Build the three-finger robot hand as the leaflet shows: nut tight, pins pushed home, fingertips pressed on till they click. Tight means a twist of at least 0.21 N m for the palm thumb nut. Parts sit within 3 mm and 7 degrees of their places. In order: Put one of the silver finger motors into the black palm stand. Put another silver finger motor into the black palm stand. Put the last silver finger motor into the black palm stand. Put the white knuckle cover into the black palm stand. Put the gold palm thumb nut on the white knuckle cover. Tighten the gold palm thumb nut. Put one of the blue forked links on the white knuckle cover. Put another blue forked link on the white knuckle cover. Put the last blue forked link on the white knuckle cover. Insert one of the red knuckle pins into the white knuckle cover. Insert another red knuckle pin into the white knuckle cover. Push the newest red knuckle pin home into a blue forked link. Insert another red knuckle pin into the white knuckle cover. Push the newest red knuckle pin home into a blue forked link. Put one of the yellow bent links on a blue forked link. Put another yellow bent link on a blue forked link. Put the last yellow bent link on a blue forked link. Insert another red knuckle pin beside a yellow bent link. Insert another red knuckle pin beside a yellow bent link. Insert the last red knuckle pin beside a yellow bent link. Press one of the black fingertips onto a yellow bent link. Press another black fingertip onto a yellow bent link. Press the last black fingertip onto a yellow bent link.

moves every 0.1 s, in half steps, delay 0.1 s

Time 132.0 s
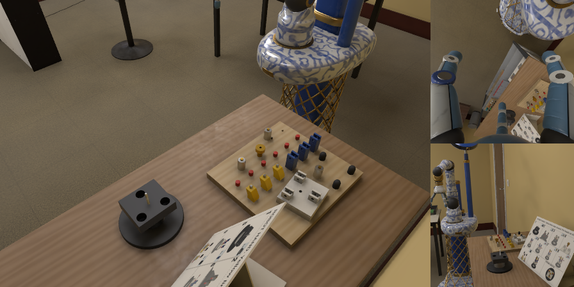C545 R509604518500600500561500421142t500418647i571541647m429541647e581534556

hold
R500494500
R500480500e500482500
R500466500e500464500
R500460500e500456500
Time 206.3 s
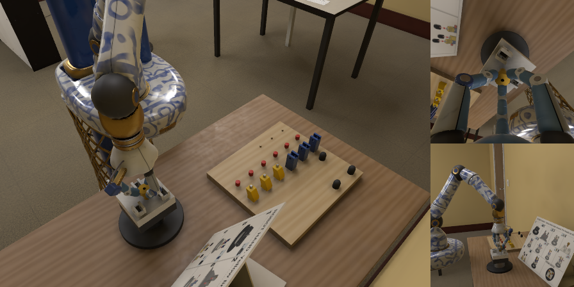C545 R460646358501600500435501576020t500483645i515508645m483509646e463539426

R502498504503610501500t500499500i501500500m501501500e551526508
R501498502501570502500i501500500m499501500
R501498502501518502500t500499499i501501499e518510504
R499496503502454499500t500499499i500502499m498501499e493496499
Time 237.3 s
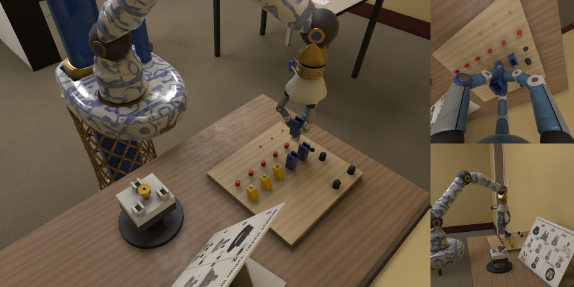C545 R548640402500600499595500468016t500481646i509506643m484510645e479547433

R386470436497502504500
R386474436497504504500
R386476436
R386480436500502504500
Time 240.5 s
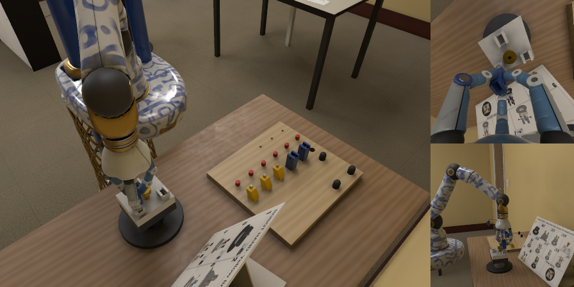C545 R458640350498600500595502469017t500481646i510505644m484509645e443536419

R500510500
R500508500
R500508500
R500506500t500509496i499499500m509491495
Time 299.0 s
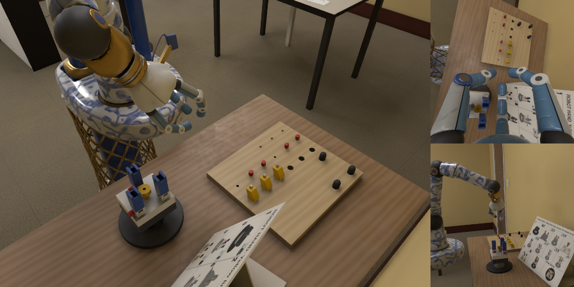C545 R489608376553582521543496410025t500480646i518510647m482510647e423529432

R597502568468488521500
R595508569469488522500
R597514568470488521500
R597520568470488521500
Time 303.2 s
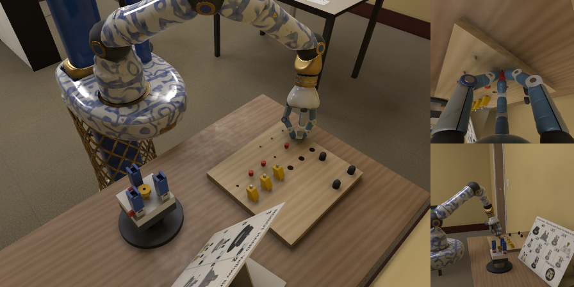C545 R559670423495593462580481443009t500487646i511507647m490505646e495568428

R500476500
R500472500
R500474500
R498482501
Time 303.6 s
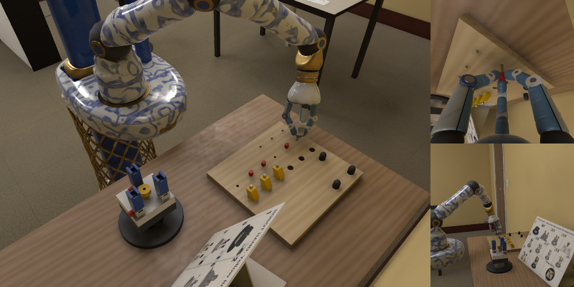C545 R559666423495593462580481443009t500487646i511507647m490505646e494566428

hold
R500498500
hold
hold
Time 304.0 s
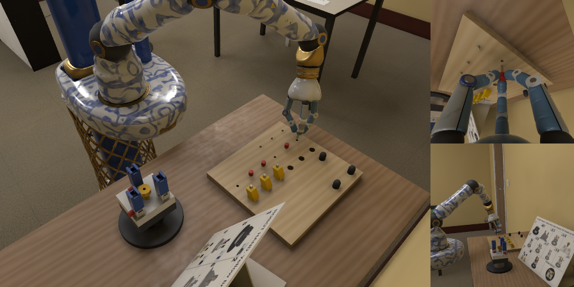C545 R559663423495593462580481443009t500487646i511507647m490505646e493565429

R500492500
R497484499501498502500t500508496i491492494m508496496
R487474491498488510500
R473466482497476521500
R454468470497462535500e485488483
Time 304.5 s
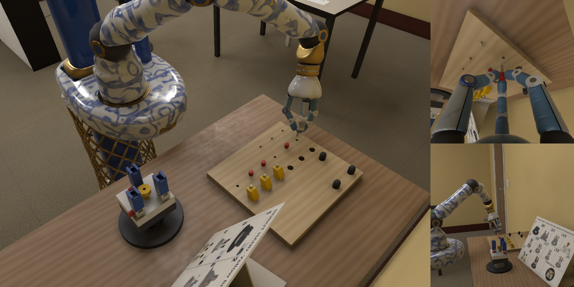C545 R558660422494592462582483446009t500487646i511506647m490505646e492563429

R440474461496450547500t500509495i489492492m509496495e483490479
R436480456498446550500t500510495i488491492m510495495e486494480
R436484456500448554500t500511494i486490491m511494494
R435488454504448556500
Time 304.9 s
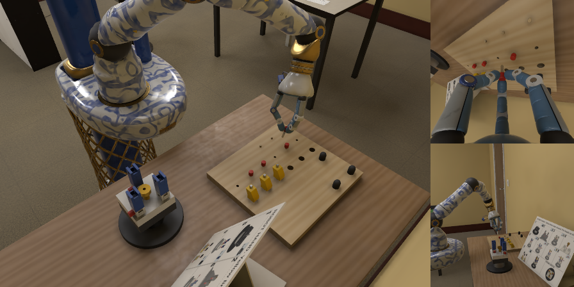C545 R546654414481588456597510478008t500487646i511506646m491505646e488560425

R433490455506450557500
R433490455509452558500
R433492455512454559500
R433494455514456560500e492510475
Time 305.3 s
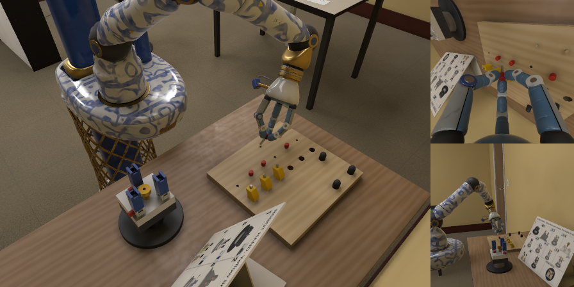C545 R531652404465578449586548515008t500487646i511506646m491505645e485560421

R432496453517458561500
R431496452520460562500
R430498454520462564500i487489491
R429498453525466564500
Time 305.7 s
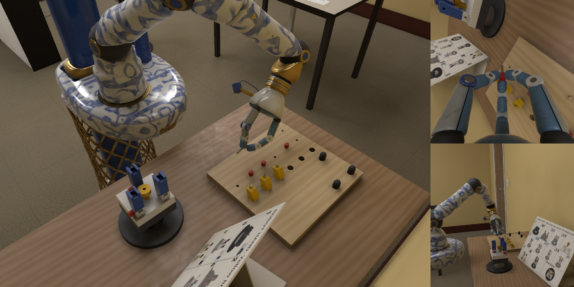C545 R516650394450566444548575546008t500487646i511506646m491505645e482561416

R429498453527468563500e488514470
R429500451529470562500e486516467
R426502450531472563500e492510479
R422504447531476563500e495506489
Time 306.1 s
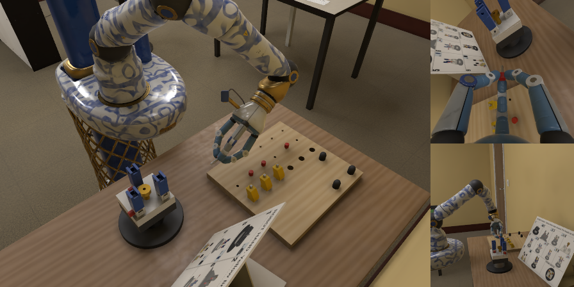C545 R501649383437551441498574567008t500487646i511506646m491505645e480563410

R424504446531480558500
R434508453523486542500
R450512462513494522500
R469510478504498509500
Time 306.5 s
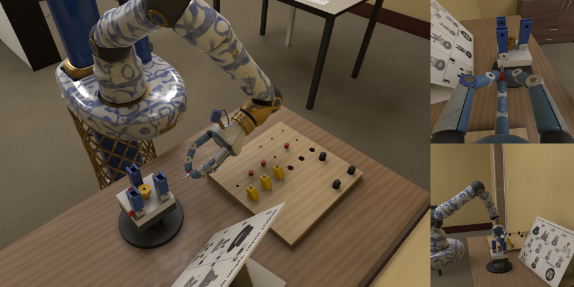C545 R484650372428536441461550578008t500487646i511506646m491505645e477565406

R482506487t500510495i489490492m508496496
Rt500508496i491491494m505498498
hold
hold
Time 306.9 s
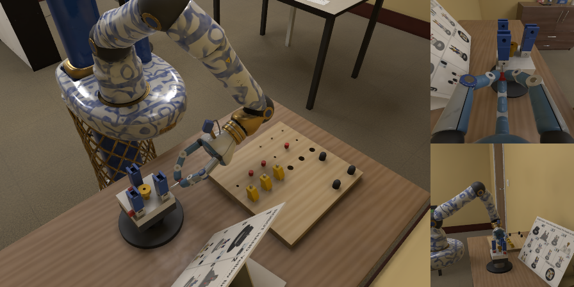C545 R480652368427535441458546578008t500487646i511506646m491505646e476565404

Rm506497497
hold
hold
Rt500509495i490490493m507496496
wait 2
R497500499t500510495i489490492
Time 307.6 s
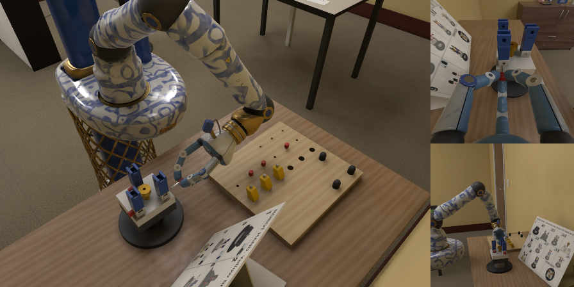C545 R480652368427535441458547578008t500487646i511506646m491505646e476565404

R493502499497500504500m508495496
R490502498496500506500i488489492m508495495
R493502499t500511495
R493504499
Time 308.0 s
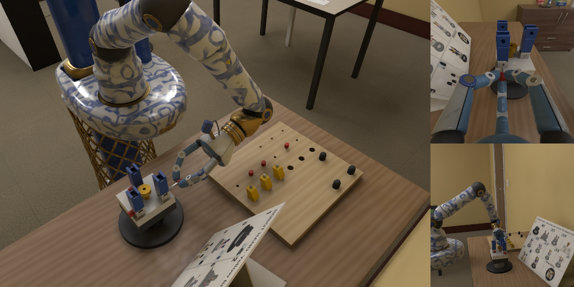C545 R479652368427532440457547577008t500487646i511506646m491505646e476566404

R494504496
R494502496
R493500495
R493500495
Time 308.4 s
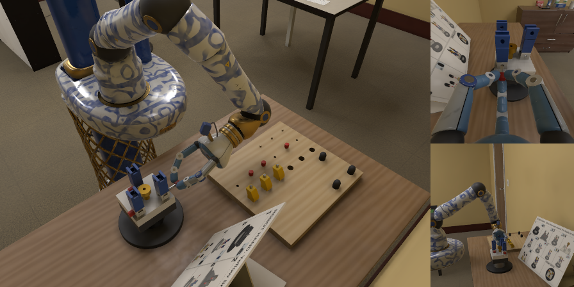C545 R477653367427532440457547577008t500487646i511506646m491505646e476566403

R492500493
R492500493
R492500493
R492500493
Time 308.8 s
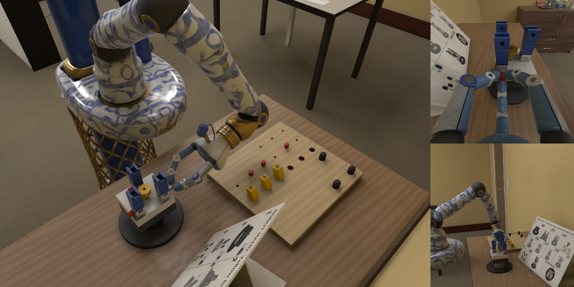C545 R476653366427532440457547577008t500487646i511506646m491505646e475566403

hold
hold
hold
Rt500507497i493494496m504497498
Rt500501500i499499500m501500500
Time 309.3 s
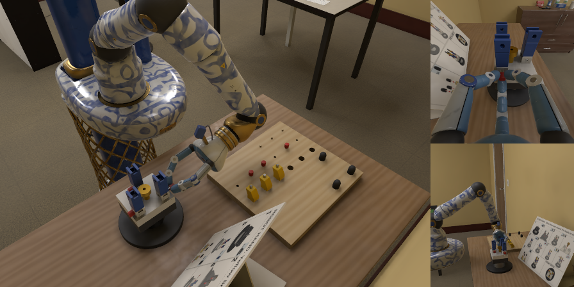C545 R475653365427532440457547577008t500487646i511506646m491505646e474566403

Rt500499500i501500500m499500500
Rt500498500i501501500m499501500
Rt500498499i502501499m498501499
Rt500498499i502501499m498501499
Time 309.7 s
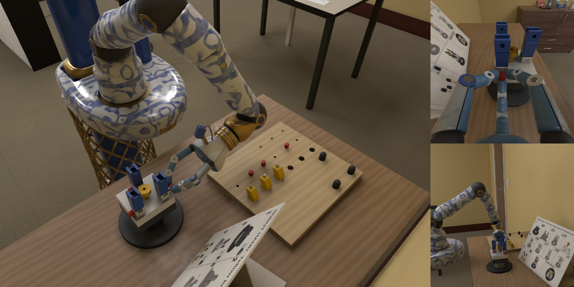C545 R475653365427532440457547577012t500485646i513507647m489506646e474566403

Rt500495500i505502500m494504500
hold
Ri503502501m495503501
Rm497502501
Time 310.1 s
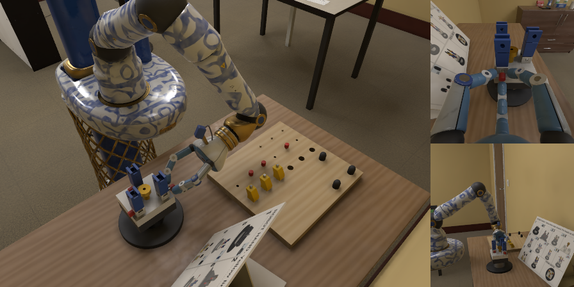C545 R475653365427532440457547577022t500480646i517509646m484509646e474566403

hold
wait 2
R500502500
R501502502
R505500506
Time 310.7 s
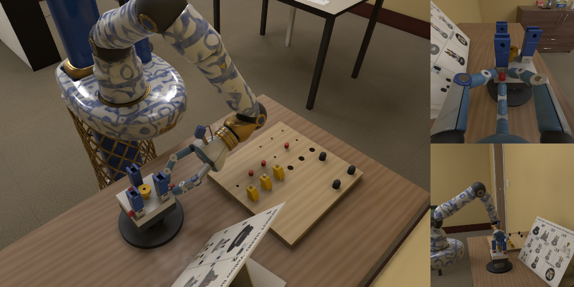C545 R475653365427532440457547577024t500480646i517510647m482510647e475566403

R509498509
R512498510
R511494508
R504484504
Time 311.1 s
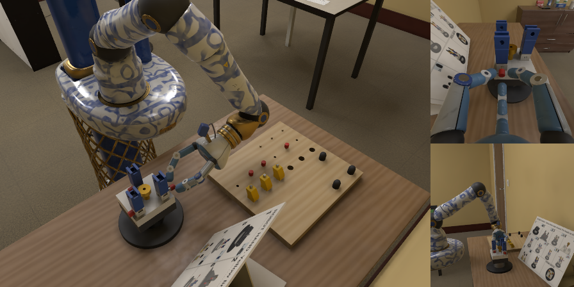C545 R477653367427532440457547577024t500480646i517510647m482510647e476566403

R499476503
R498472501e487484502
R498478501
R497488499
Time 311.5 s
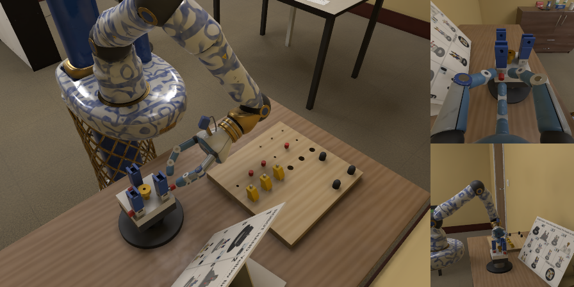C545 R477648368427532440457547577024t500480646i517510647m482510647e474563404

R497496499
R494498496
R492498493
R489498492
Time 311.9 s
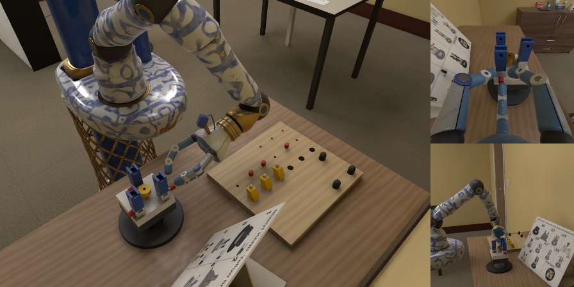C545 R476647367427532440457547577024t500480646i517510647m482510647e473562404

R490498494
R492498493
R495498494
hold
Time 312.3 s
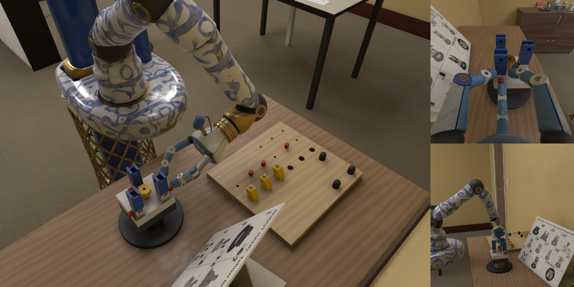C545 R474647365427532440457547577024t500480646i517510647m482510647e472561404

hold
R505498506
R512498510
R511500508
R504504504
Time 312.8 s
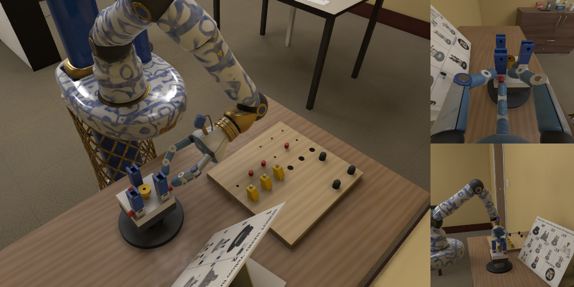C545 R475646366427532440457547577025t500480646i517510647m482510647e472561405

R500504500
R497500499
R494498496
R492498493
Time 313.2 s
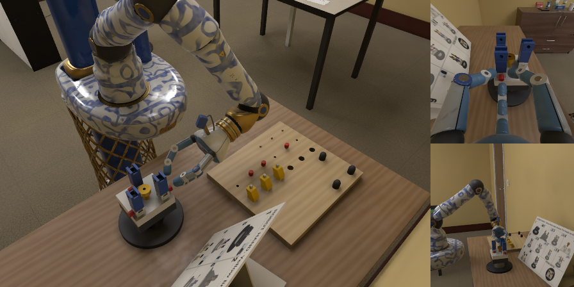C545 R476647367427532440457547577025t500480646i517510647m482510647e473562405

R492498493
R493498495
R494498496
hold
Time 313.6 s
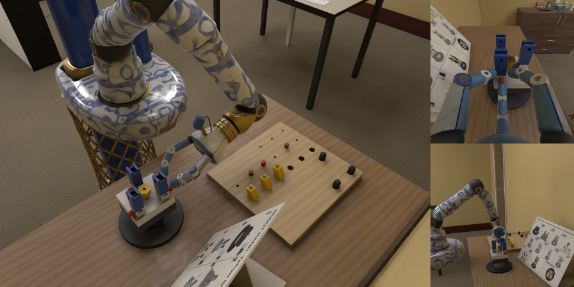C545 R474647365427532440457547577025t500480646i517510647m482510647e472561404

hold
R504498503
R511496508497502499500t500497500i503502500m498501500
R524494517492504488500t500495500i505503500m496503500
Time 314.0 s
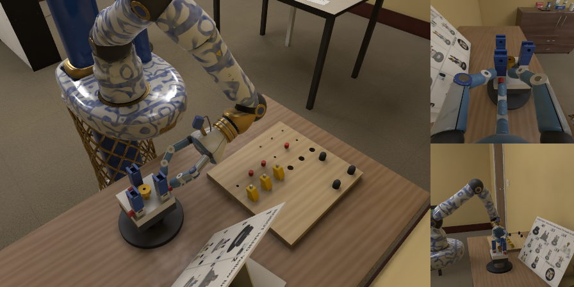C545 R474646366427532440457547577025t500480646i517510647m482510647e472561404

R538492522484508477500i504503500
R541492520473514460500m497502500
R538494513466518445500e489478514
R533496508464522437500e483474511
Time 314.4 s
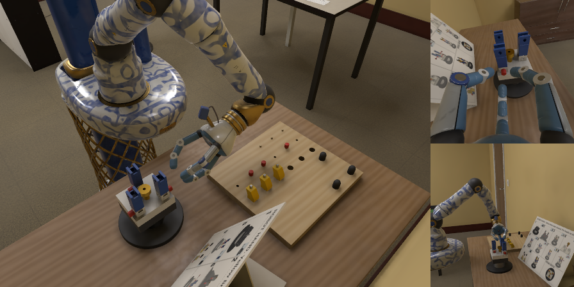C545 R481645369429537440471562573034t500475646i522513647m478513647e473559408

R532496506466526436500
R531498505467530438500
R530498503469532437500
R528498502471534438500
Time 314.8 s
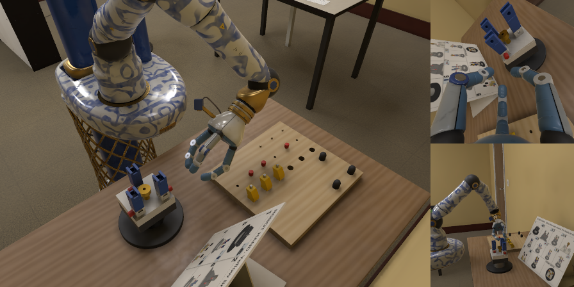C545 R489645371439553441518582554035t500475646i522513647m478513647e470554410

R525498501471538438500
R525500501474540439500
R525500501477542440500
R525500501481544440500e474482506
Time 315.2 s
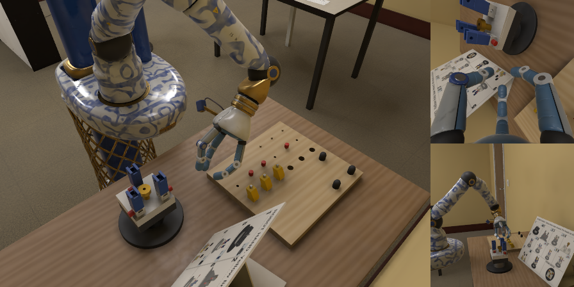C545 R495645371450566444566571525035t500475646i522513647m478513647e466548414

R527500500482544442500e474484506
R524500499485548443500e478484509
R524500499488550444500e479482508
R524502499490552445500e479484508
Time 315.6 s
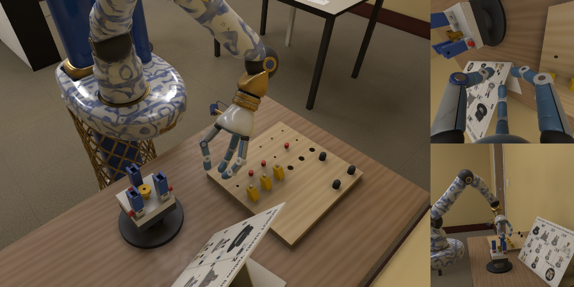C545 R501646372463578449593536489035t500475646i522513647m478513647e462545415

R524502499493552445500e481486507
R524502499494554447500e481488507
R522502500496556448500
R522506500501558448500
